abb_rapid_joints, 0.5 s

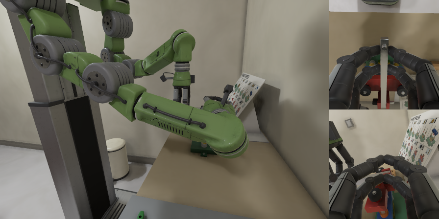R joints 4 18 35 21 131 -123 42, 551 17 196, -8 100 2, 96 9 -26, 0, tips 18 -4 147, 18 6 147, -18 4 145, -18 -6 146. L joints -22 -28 84 58 117 152 49, 423 58 165, -3 0 -100, -1 100 0, 5, tips 18 10 146, 18 -11 146, -18 -10 146, -18 11 146. Torso joints 737. Base. Camera 543 -552 345, -30 91 -28, 95 29 -6
T_ROB_R: MoveAbsJ [4.1,17.7,35.2,21.4,131.2,-122.7,42.0], vmax, fine, tool0;
T_ROB_R: g_MoveTo 0.0;
T_ROB_R: Set_thumb [18.2,-4.5,146.7];
T_ROB_R: Set_index [18.4,5.9,147.2];
T_ROB_R: Set_middle [-18.4,4.4,145.4];
T_ROB_R: Set_ring [-18.4,-6.2,145.6];
T_ROB_L: MoveAbsJ [-21.7,-28.5,83.8,58.0,116.9,152.5,48.9], vmax, fine, tool0;
T_ROB_L: g_MoveTo 5.2;
T_ROB_L: Set_thumb [17.9,10.5,146.1];
T_ROB_L: Set_index [18.4,-10.7,146.4];
T_ROB_L: Set_middle [-18.4,-10.5,145.8];
T_ROB_L: Set_ring [-18.4,10.9,146.0];
Set_torso [736.8];
Set_base [0.0,0.0,0.0];

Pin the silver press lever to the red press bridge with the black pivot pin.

T_ROB_R: MoveAbsJ [-0.6,46.6,12.8,20.1,117.1,-134.9,19.3], vmax, fine, tool0;
T_ROB_R: Set_thumb [18.2,-0.5,143.7];
T_ROB_R: Set_index [18.4,-4.1,141.1];
T_ROB_R: Set_middle [-18.4,-1.6,141.4];
T_ROB_R: Set_ring [-18.4,0.8,141.6];
T_ROB_L: MoveAbsJ [-22.1,-29.7,82.2,61.6,118.0,150.8,50.5], vmax, fine, tool0;
T_ROB_L: g_MoveTo 7.2;
T_ROB_L: Set_thumb [17.9,11.5,146.1];
T_ROB_L: Set_index [18.4,-11.8,146.5];
T_ROB_L: Set_middle [-18.4,-11.5,145.8];
T_ROB_L: Set_ring [-18.4,12.0,146.0];
